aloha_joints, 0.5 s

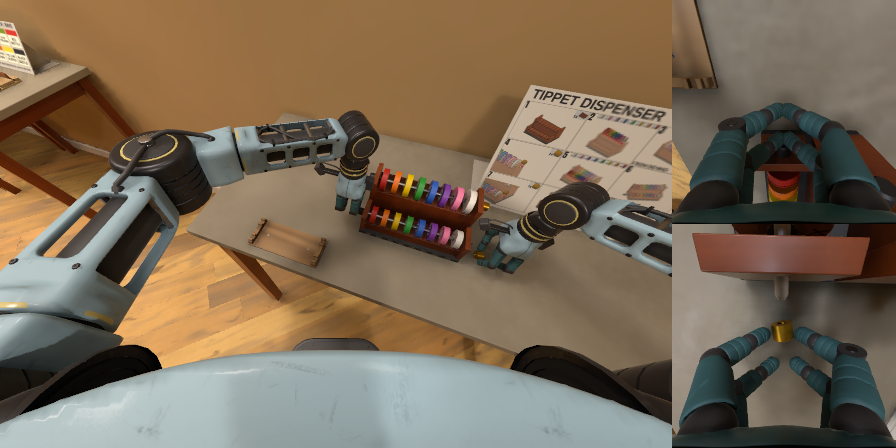R joints 80 94 -101 121 81 -70 47, 351 -388 16, 2 5 -100, 95 -32 0, 24, tips 19 -22 130, 19 19 130, -19 14 128, -19 -13 129. L joints 84 6 -94 75 85 -83 -131, 478 -38 54, 0 0 -100, 94 -35 0, 0, tips 19 4 130, 19 -6 131, -19 -5 130, -19 5 130. Torso joints 706. Base. Head 0 58. Camera 122 -1 541, 53 0 -85, 0 -100 0
[1.462, 0.102, -1.646, 1.310, 1.484, -1.457, -2.280, 0.00, 0.019, 0.004, 0.130, 0.019, -0.006, 0.131, -0.019, -0.005, 0.130, -0.019, 0.005, 0.130, 1.391, 1.633, -1.754, 2.109, 1.421, -1.217, 0.819, 0.22, 0.019, -0.022, 0.130, 0.019, 0.019, 0.130, -0.019, 0.014, 0.128, -0.019, -0.013, 0.129, 0.706, 0.000, 0.000, 0.000, 0.001, 1.014]

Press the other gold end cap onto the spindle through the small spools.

[1.462, 0.100, -1.646, 1.309, 1.484, -1.457, -2.280, 0.00, 0.019, -0.009, 0.124, 0.019, 0.016, 0.118, -0.019, 0.016, 0.118, -0.019, -0.016, 0.118, 1.384, 1.620, -1.746, 2.085, 1.436, -1.222, 0.662, 0.24, 0.019, -0.021, 0.131, 0.019, 0.021, 0.131, -0.019, 0.022, 0.131, -0.019, -0.022, 0.131, 0.706, 0.000, 0.000, 0.000, 0.001, 1.014]
